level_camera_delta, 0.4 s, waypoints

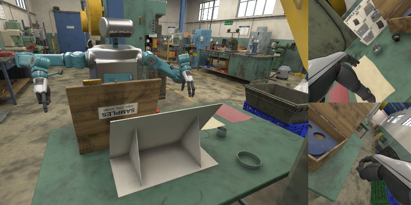R -527 343 753, 0 100 -1, 29 -1 -96, 0, tips 33 78 95, 29 110 121, 6 40 64. L 220 350 1031, 0 100 0, -30 0 95, 96, tips 15 12 123, 21 -106 124, 4 -106 125. Base. Camera 502, 1 38 92, 100 -2 0

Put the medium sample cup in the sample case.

R499500500500500500500t500500500i500500500m500500500 L499500500500500500500 B498537452
